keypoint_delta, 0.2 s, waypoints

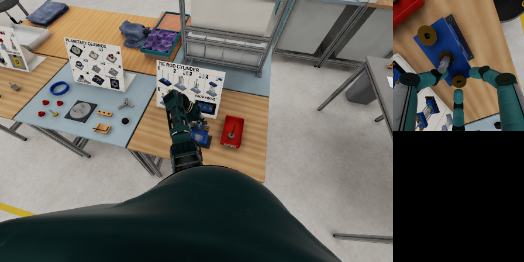R -26 762 472, 1 100 0, -96 1 -26, 42, tips 0 -29 152, 25 15 152, -26 15 152. Base. Camera 1720, 0 87 50, 100 0 0

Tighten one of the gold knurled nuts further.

R500499499497500519503500482t500499500i501500500m500500500 B500500500
